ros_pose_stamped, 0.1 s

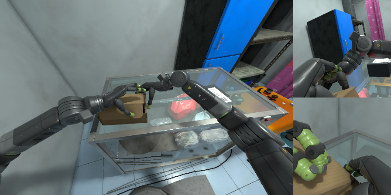R 547 99 54, -38 47 -80, 71 71 7, 96, tips 15 -13 123, 21 97 126, 4 106 126, -13 107 122, -28 104 102. L 462 100 125, 24 -69 -68, -75 31 -58, 96, tips 15 9 122, 21 -106 124, 4 -106 125, -13 -107 122, -28 -103 103. Base. Head 8 32. Camera 185 14 426, 71 12 -69, 14 -99 -3
right_pose: {position: {x: 0.5470, y: 0.0985, z: 0.0541}, orientation: {x: -0.352, y: -0.880, z: -0.153, w: 0.279}}
right_gripper: {position: 0.0960}
right_thumb: {thumb_x: 0.0147, thumb_y: -0.0127, thumb_z: 0.1228}
right_index: {index_x: 0.0207, index_y: 0.0970, index_z: 0.1260}
right_middle: {middle_x: 0.0043, middle_y: 0.1065, middle_z: 0.1256}
right_ring: {ring_x: -0.0125, ring_y: 0.1067, ring_z: 0.1220}
right_little: {little_x: -0.0282, little_y: 0.1042, little_z: 0.1023}
left_pose: {position: {x: 0.4619, y: 0.1000, z: 0.1254}, orientation: {x: 0.434, y: -0.807, z: 0.396, w: 0.063}}
left_gripper: {position: 0.0960}
left_thumb: {thumb_x: 0.0155, thumb_y: 0.0094, thumb_z: 0.1222}
left_index: {index_x: 0.0208, index_y: -0.1061, index_z: 0.1240}
left_middle: {middle_x: 0.0041, middle_y: -0.1062, middle_z: 0.1250}
left_ring: {ring_x: -0.0129, ring_y: -0.1071, ring_z: 0.1219}
left_little: {little_x: -0.0279, little_y: -0.1032, little_z: 0.1029}
base: {forward: 0.0000, left: 0.0000, turn_left: 0.000}
head: {pan: 0.139, tilt: 0.559}

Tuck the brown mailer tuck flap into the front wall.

right_pose: {position: {x: 0.5461, y: 0.0985, z: 0.0533}, orientation: {x: -0.351, y: -0.881, z: -0.151, w: 0.279}}
right_thumb: {thumb_x: 0.0148, thumb_y: -0.0126, thumb_z: 0.1229}
right_index: {index_x: 0.0212, index_y: 0.0917, index_z: 0.1269}
right_middle: {middle_x: 0.0044, middle_y: 0.1063, middle_z: 0.1257}
right_little: {little_x: -0.0278, little_y: 0.1045, little_z: 0.1018}
left_pose: {position: {x: 0.4636, y: 0.1001, z: 0.1263}, orientation: {x: 0.432, y: -0.808, z: 0.397, w: 0.061}}
left_thumb: {thumb_x: 0.0123, thumb_y: 0.0075, thumb_z: 0.1223}
left_index: {index_x: 0.0207, index_y: -0.1063, index_z: 0.1242}
left_middle: {middle_x: 0.0041, middle_y: -0.1061, middle_z: 0.1254}
left_ring: {ring_x: -0.0128, ring_y: -0.1063, ring_z: 0.1219}
left_little: {little_x: -0.0283, little_y: -0.1044, little_z: 0.1019}
base: {forward: 0.0000, left: 0.0001, turn_left: 0.000}
